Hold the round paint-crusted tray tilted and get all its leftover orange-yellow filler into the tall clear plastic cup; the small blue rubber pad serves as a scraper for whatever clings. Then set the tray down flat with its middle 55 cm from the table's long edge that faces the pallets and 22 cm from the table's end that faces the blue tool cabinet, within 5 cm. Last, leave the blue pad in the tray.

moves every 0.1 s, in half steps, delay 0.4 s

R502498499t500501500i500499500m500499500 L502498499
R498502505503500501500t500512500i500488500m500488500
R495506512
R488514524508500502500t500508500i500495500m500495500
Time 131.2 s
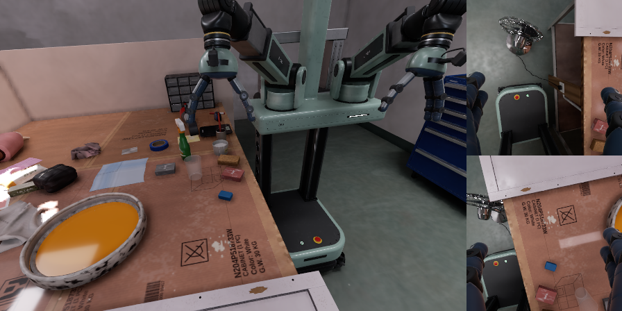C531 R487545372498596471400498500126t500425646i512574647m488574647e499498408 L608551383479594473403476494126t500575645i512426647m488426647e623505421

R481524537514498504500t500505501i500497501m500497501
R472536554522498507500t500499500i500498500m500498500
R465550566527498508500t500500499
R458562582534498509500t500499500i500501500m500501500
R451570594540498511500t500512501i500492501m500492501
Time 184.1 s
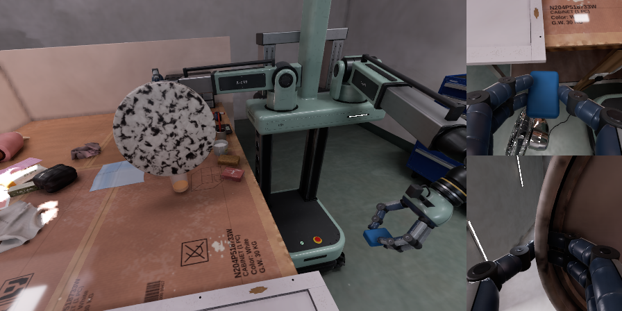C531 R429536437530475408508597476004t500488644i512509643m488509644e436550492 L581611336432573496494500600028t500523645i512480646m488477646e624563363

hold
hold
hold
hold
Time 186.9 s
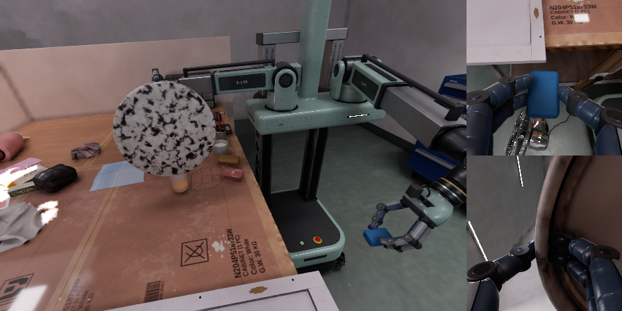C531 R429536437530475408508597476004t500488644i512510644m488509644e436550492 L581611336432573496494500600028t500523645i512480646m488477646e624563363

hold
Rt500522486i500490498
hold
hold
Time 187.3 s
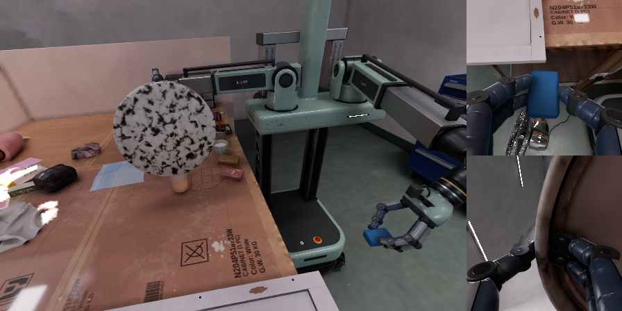C531 R429536437530475408508597476004t500488644i512510644m488509644e436550492 L581611336432573496494500600028t500523645i512480646m488477646e624563363

hold
hold
hold
hold
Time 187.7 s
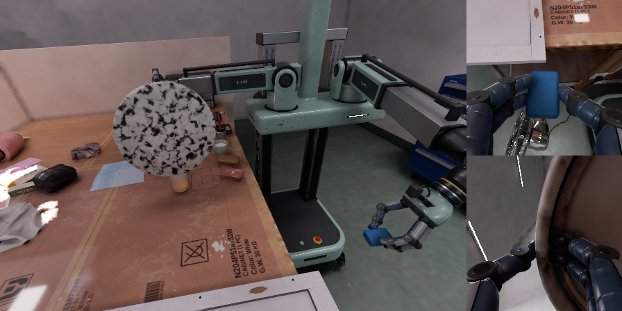C531 R429536437530475408508597476004t500488644i512510644m488509644e436550492 L581611336432573496494500600028t500523645i512480646m488477646e624563363

hold
hold
hold
hold
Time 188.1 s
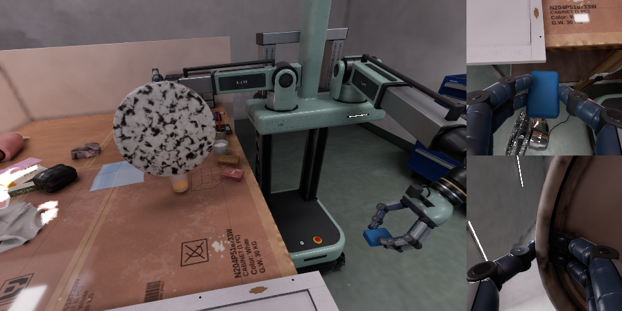C531 R429536437530475408508597476004t500488644i512510645m488510645e436550492 L581611336432573496494500600028t500523645i512480646m488477646e624563363

hold
hold
hold
hold
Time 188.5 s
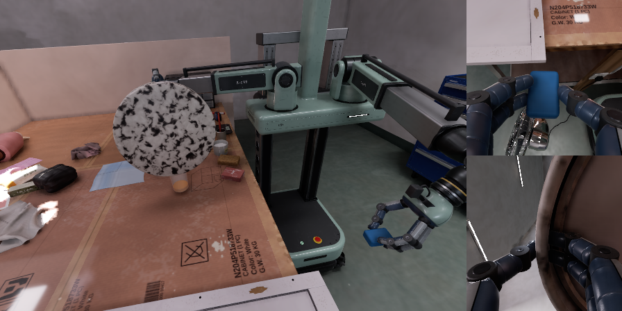C531 R429536437530475408508597476004t500488644i512510645m488510645e436550492 L581611336432573496494500600028t500523645i512480646m488477646e624563363

hold
hold
hold
hold
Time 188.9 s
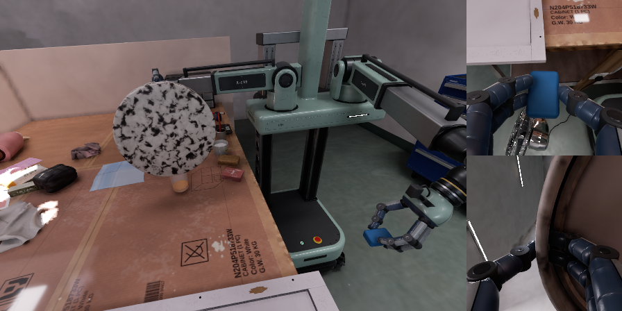C531 R429536437530475408508597476004t500488644i512510645m488510645e436550492 L581611336432573496494500600028t500523645i512480646m488477646e624563363

hold
R505490497503500501500
R505486493506500503500
R509480486514500506500
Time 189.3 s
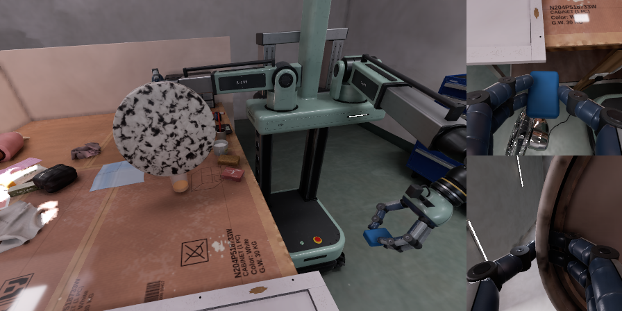C531 R429536437530475408508597476004t500488644i512510645m488510645e436550492 L581611336432573496494500600028t500523645i512480646m488477646e624563363

R509478479523500508500
R513476473533500512500
R513474466542500514500
R515476460550500516500
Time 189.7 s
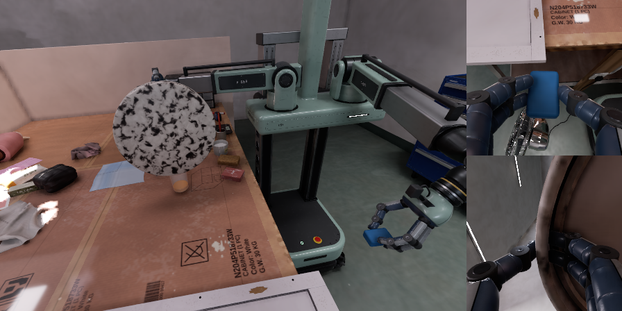C531 R429536437530478407507597479004t500488644i512510645m488510645e436549492 L581611336432573496494500600028t500523645i512480646m488477646e624563363

R518480457552500517500
R518482457552500517500i500488495
R519484458552500517500
R517486459552500517500
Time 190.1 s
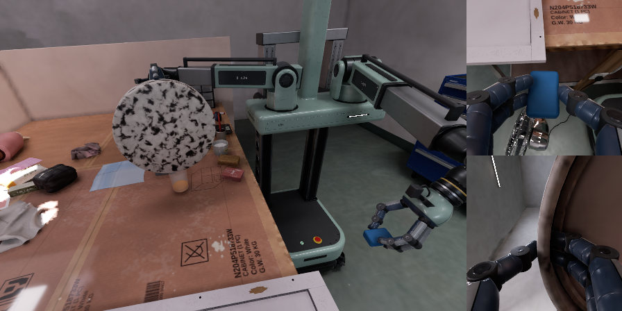C531 R430533432531497405501600497004t500489643i512511645m488510645e436539490 L581611336432573496494500600028t500523645i512480646m488477646e624563363

R517488459552500517500t500518489i500485494m500482492
R518488457553500519500
R518490454555502518500
R519490451556502520500t500516490m500480490
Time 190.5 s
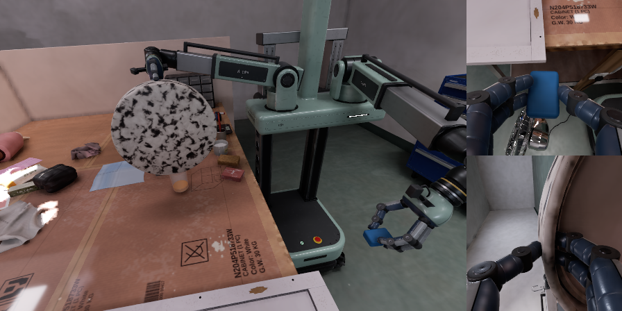C531 R433532426531526409492596525004t500491642i512513646m488512646e438523483 L581611336432573496494500600028t500523645i512480646m488477646e624563363

R521492446556502520500
R522494440556500520500
R524498435558500519500t500515492i500482492
R526502429558500519500
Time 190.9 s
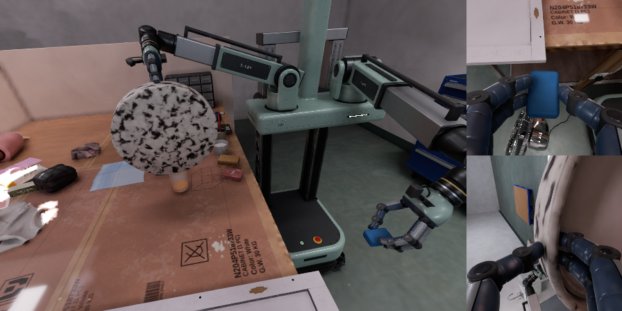C531 R435532419527554420483584552004t500493641i512514647m488513647e442509472 L581611336432573496494500600028t500523645i512480646m488477646e624563363

R527508424558500519500t500513494m500477489
R532514415559500521500 Lt500478491i500513495m500523491
R536522406559500521500
R537534396559500521500t500512494i500480490m500476487
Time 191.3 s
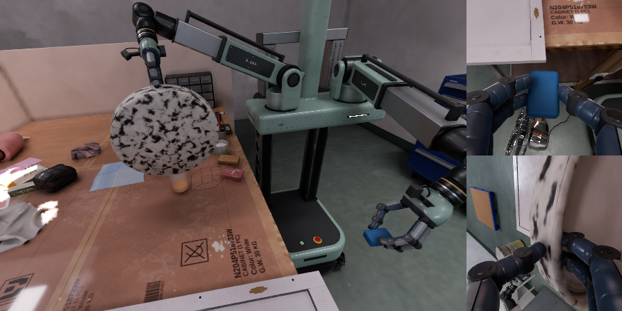C531 R438534410520578441476563574004t500494640i512515647m488514647e447497456 L581611336432573496494500600028t500523645i512480646m488477646e624563363

R541546390557500522500
R546556387556498520500t500511496i500479490m500475487
R554562389554494521500
R568566393548486522500
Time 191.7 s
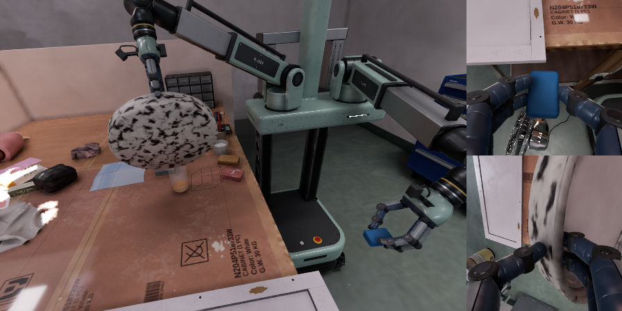C531 R441537399513592463471539588004t500494640i512516648m488515648e454491432 L581611336432574496494500600028t500523645i512480646m488477646e624562363

R582566399543478520500
R600562408535468520500t500510496i500478489
R615558414530460518500
R628554422526452515500t500509497
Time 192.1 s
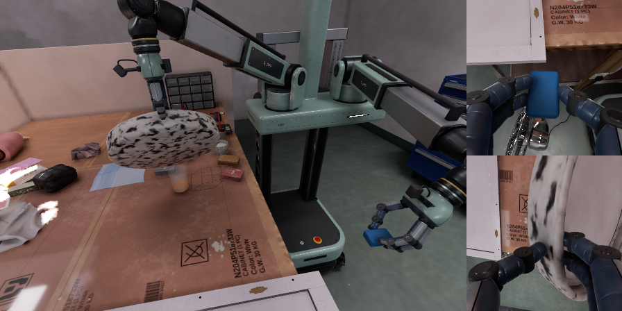C531 R448548381502600495467506594005t500494640i512516648m488516648e462495404 L581611336432574496494500600028t500523645i512480646m488477646e624562363

R636552427525448516500
R635556443523446517500
R629562461522446520500t500508498i500477488m500474486
R620572486522446524500
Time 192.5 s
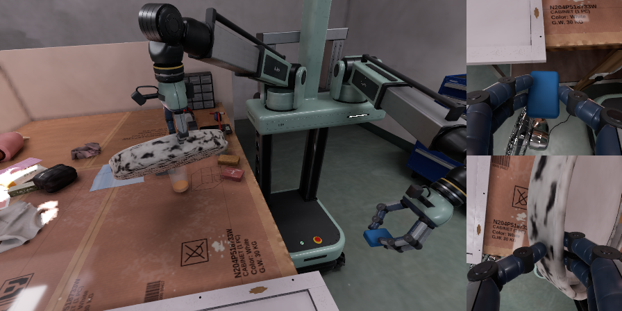C531 R463558367492599511452487587005t500494640i512516648m488516649e478504382 L581611336432574496494500600028t500523645i512480646m488477646e624562363

R610582507521448527500
R601590528521448532500t500507499
R593596546519450535500
R588600557520450537500
